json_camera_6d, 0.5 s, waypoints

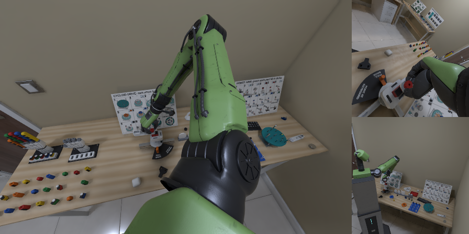R -138 73 672, 0 55 83, -83 47 -31, 20, tips 15 27 124, 24 62 126, 6 62 126, -10 40 66. Base. Head -58 50. Camera 757, 0 -64 -77
{"arm": {"position": [-0.138, 0.073, 0.672], "rotation": [0.564, 0.688, -0.457, -0.826, 0.473, -0.307], "gripper": 0.020, "thumb": [0.015, 0.027, 0.124], "index": [0.024, 0.062, 0.126], "middle": [0.006, 0.062, 0.126], "ring": [-0.010, 0.040, 0.066]}, "base": [0.000, 0.000, 0.000], "head": [-1.011, 0.873]}

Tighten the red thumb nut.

{"arm": {"position": [-0.138, 0.073, 0.672], "rotation": [0.530, 0.701, -0.477, -0.848, 0.444, -0.289], "gripper": 0.002, "thumb": [0.016, 0.043, 0.120], "index": [0.022, 0.055, 0.123], "middle": [0.006, 0.056, 0.122], "ring": [-0.010, 0.040, 0.061]}, "base": [0.000, 0.000, -0.001], "head": [-1.011, 0.873]}
